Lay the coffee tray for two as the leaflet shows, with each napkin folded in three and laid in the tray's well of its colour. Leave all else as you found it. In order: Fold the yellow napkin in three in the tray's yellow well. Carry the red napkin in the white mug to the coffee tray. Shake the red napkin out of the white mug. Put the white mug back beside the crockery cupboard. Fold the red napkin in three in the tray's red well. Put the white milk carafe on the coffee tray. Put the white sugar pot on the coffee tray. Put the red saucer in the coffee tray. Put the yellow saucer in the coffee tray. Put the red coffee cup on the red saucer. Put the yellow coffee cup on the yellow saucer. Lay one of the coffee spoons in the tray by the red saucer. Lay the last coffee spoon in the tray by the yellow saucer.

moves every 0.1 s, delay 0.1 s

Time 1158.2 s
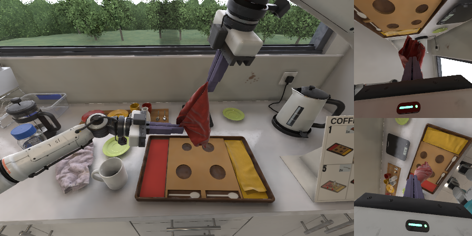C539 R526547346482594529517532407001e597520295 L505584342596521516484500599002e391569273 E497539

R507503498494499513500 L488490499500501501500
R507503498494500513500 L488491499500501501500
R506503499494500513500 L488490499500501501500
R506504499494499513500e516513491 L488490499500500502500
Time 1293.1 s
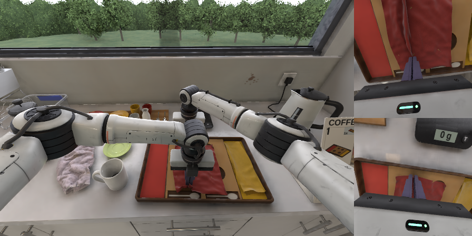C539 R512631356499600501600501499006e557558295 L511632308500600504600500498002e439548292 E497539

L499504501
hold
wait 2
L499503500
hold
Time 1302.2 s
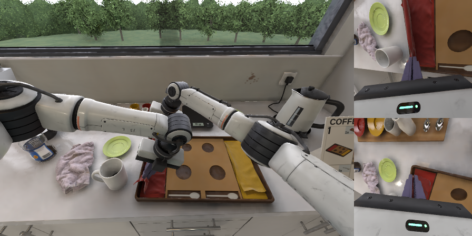C539 R474620364456590507590544502006e551561302 L473621316457590506590543502002e432537299 E497539

hold
hold
R501500500500500501500
R502501500 L502501500500499501500
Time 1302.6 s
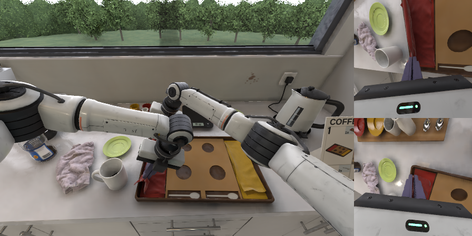C539 R473619357456589507590544501006e550560294 L472620308457590506590543501002e431535291 E497539

R505503500500499502500 L504503500500499503500
R507504500500499503500 L506505499500500504500
R508505501499500504500 L507506499500500503500
R507505501500500504500 L507506500501500503500
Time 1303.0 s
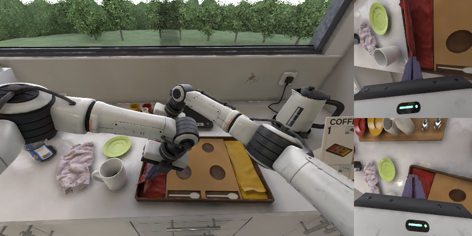C539 R476622365452587506588548503006e556564302 L476623316453588505588547502002e438538299 E497539

R507506500500500504500 L507506500501500504500
R507506500500500504500 L507505499500500504500
R507505501500500504500 L507505500500499504500
R507506500500500504500 L507506500500499504500
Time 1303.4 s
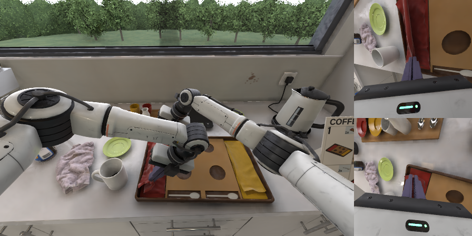C539 R479624365447584506585553503006e561568301 L479625316447585505585553503002e445541299 E497539

R507506500500500504500 L507506499500500504500
R508506500500500504500 L507506499500500504500
R506505500500499504500 L507506500500500503500
R506506500500499503500 L507506500500500503500
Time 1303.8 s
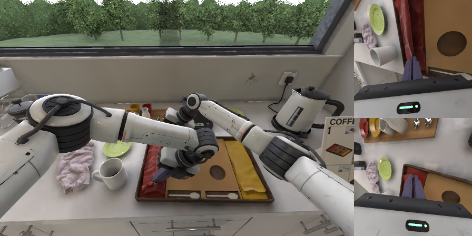C539 R481625357442581506581558502006e564570291 L480626308443582505582557503002e451543291 E497539

R507507500500500503500 L506506500500500503500
R506506500500500503500 L505506500500500503500
R504504500500500502500 L504505500500500502500
R502503500500500501500 L503503500500500501500
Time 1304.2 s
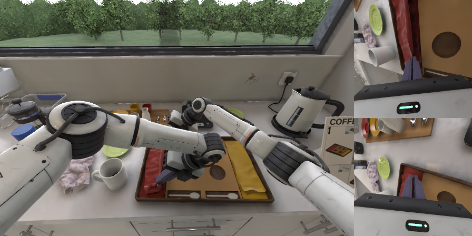C539 R484628357438579506579562503006e566573289 L483629308439579505579561503002e456545290 E497539

hold
hold
hold
R501500501e502504501
R503501501500500501500 L502500500500500501500
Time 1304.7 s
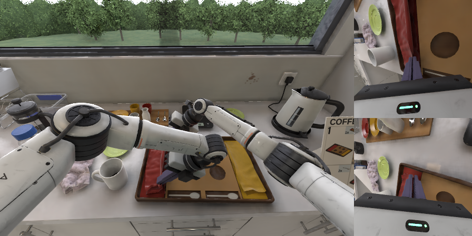C539 R485630364438578506578562503006e568575298 L484631316439579505579561504002e458547297 E497539

R504501500 L503500500500500502500
R503499500 L503499500500500502500
hold
hold
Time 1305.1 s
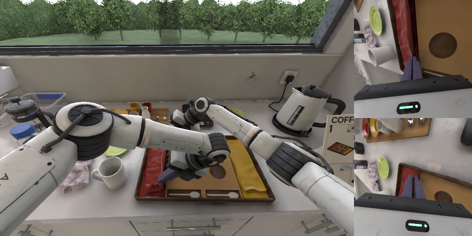C539 R487628359437578506578563503006e570574293 L486628310437578505578563504002e461546291 E497539

hold
R500501500500500500510 L500500500500500500514
L500500500500500500512
R500500500
hold
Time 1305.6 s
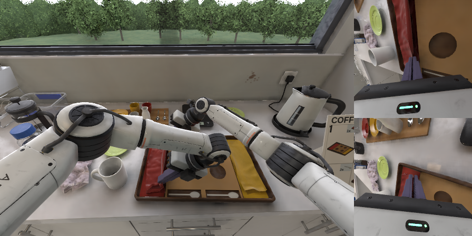C539 R486625365437578506578563503006e569571298 L485625316438578505578562503002e460543297 E497539

hold
hold
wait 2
R501499500 L501499500
R502497500 L502498500
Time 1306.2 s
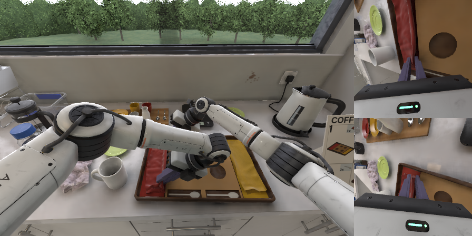C539 R486625365437578506578563503016e569571298 L485625316437578505578562503014e460543297 E497539

R504495500 L504495500
R506493500 L506493500
R507491499 L507491500
R506491499 L507491499
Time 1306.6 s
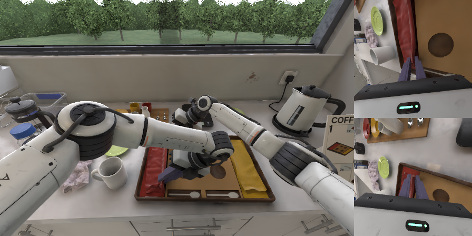C539 R489625359437578506578563503016e573574293 L488626310437578505578562503014e462545291 E497539

R506491499 L506490499
R505489499500500499500 L505489499500500498500
R504486500500501493500 L503487500501500493500
R501484500500501487500 L501484501502501488500e472476506
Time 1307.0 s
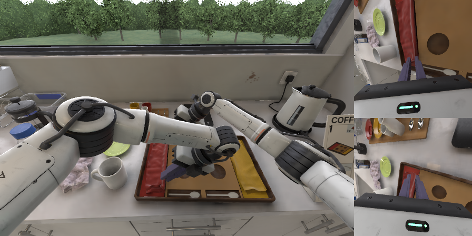C539 R492620359441580506580559503016e574571293 L491621310441581506581559504014e460541292 E497539

R499482500500501485500 L499482501502501485500e467469505
R499483500500501486500 L499482500501501486500
R500487500500501489500 L500486500501501490500
R500490500500500493500 L500491500500500494500
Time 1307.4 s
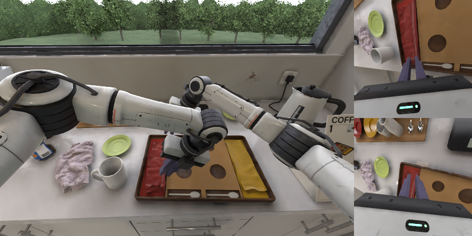C539 R491609365458590507591542501016e567558303 L490610316458590510591542503014e446528299 E497539

R500496500500500497500 L500496500500500497500
L500499500
hold
hold
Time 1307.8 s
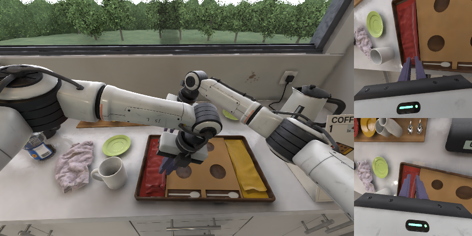C539 R491608365460592507592540501016e566557304 L490609316461592510592539503014e444527299 E497539

R499502499 L499502500499500498500
R498504499499500500496 L497504501499500496504
R495506499 L494507502499500492500
R493508498498500499493 L492509502499501489500
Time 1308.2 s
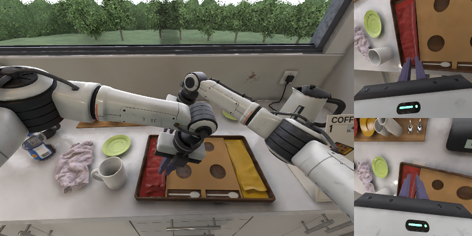C539 R490610364460592507592540501016e564557303 L488611316467594508594533503014e438528299 E497539

R491511497498500499500 L491510502499501487500
R491511497498500500500 L491511502499501487508
R492512498498499500500 L491511503499501486500
R493511498498499499491 L492511502499501486500
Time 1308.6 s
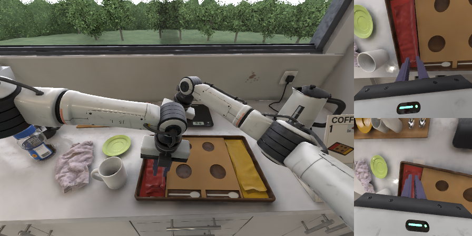C539 R486615363461592503592539500009e559558303 L485615317487599508599513501022e422531297 E497539

R492511498498500499500 L493512502499501489500
R493511499 L495512502499500492500
R495511499 L497512501499500496500
R496510500 L497512501
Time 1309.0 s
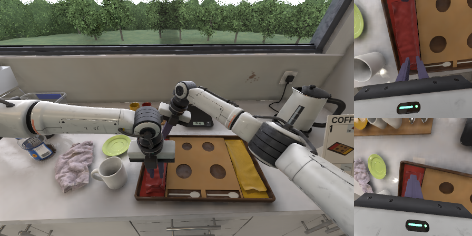C539 R483620363462592501592538499000e555559303 L482621318499600506600501500022e412536294 E497539

R497510500 L498511500500500500500
R497509500 L499510500
R498506501 L500507500
R498504501 L500505500
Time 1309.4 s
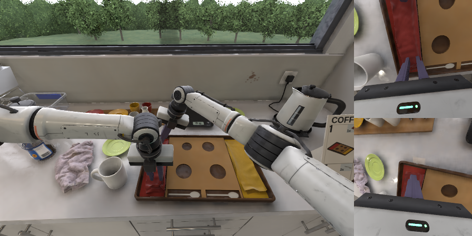C539 R483626357462592501592538500000e554564297 L483628312499600506600501500022e413541288 E497539

R499502500
hold
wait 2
R500501500
R500502500
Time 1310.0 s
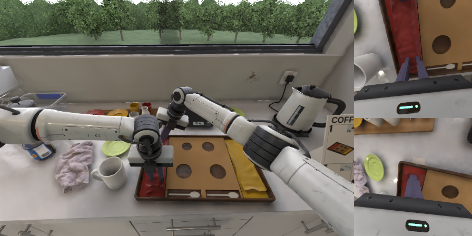C539 R482624363462592502592538499000e552561302 L482625318499600506600501500022e412539294 E497539

R500503500
R500504500
R500504500
R500504500
